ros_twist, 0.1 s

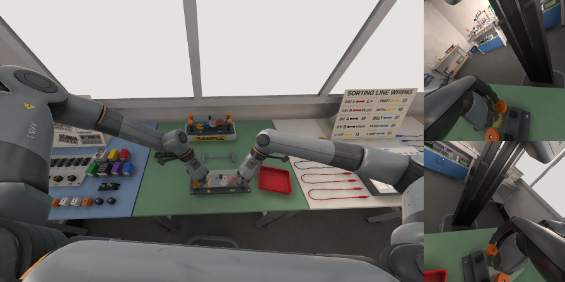R 389 -136 900, -1 0 -100, -75 66 1, 18, tips 16 29 123, 25 65 125, 6 63 124, -14 43 56. L 378 81 902, 3 0 -100, 61 79 2, 3, tips 12 -39 121, 25 -66 126, 6 -49 120, -14 -42 56. Base. Camera 127 3 1505, 62 4 -78, 6 -100 0

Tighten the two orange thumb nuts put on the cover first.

right_twist: {linear: {x: 0.000, y: 0.000, z: 0.000}, angular: {x: 0.00, y: 0.00, z: 0.00}}
right_gripper: {position: 0.003}
right_thumb: {thumb_x: 0.000, thumb_y: 0.000, thumb_z: 0.000}
right_index: {index_x: 0.000, index_y: 0.000, index_z: 0.000}
right_middle: {middle_x: 0.000, middle_y: 0.000, middle_z: 0.000}
right_ring: {ring_x: 0.000, ring_y: 0.000, ring_z: 0.000}
left_twist: {linear: {x: 0.027, y: -0.022, z: 0.003}, angular: {x: -0.03, y: -0.04, z: 0.02}}
left_gripper: {position: 0.000}
left_thumb: {thumb_x: 0.000, thumb_y: 0.000, thumb_z: 0.000}
left_index: {index_x: 0.000, index_y: 0.018, index_z: -0.006}
left_middle: {middle_x: 0.000, middle_y: 0.000, middle_z: 0.000}
left_ring: {ring_x: 0.000, ring_y: 0.000, ring_z: 0.000}
cmd_vel: {linear: {x: 0.000, y: 0.000}, angular: {z: 0.00}}
